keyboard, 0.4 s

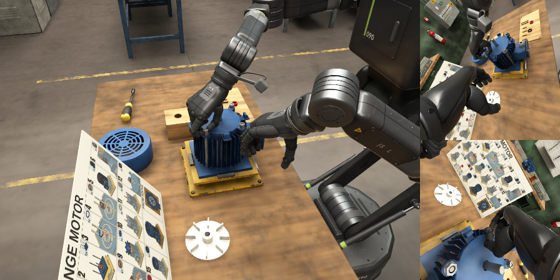R -21 521 658, -8 99 9, -77 0 -64, 1, tips 17 36 106, 18 59 108, 7 45 63, -10 43 56, -22 42 51. L 123 459 502, 0 100 0, 73 0 -69, 59, tips 15 -10 125, 21 -84 126, 4 -84 125, -13 -85 122, -28 -87 109. Base. Camera 702, -1 64 77, 100 1 0

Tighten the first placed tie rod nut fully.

R> a1 r1 e3 x1 thumb 0 2 -2 index 0 -1 0
